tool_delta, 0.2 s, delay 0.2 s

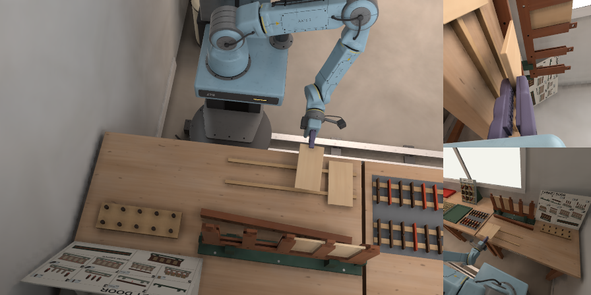R 275 1215 555, -18 7 -98, -1 -100 -6, 5. Base. Camera 1287, -2 91 41, 100 2 0

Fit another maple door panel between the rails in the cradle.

R500500500500500500495 B499546500
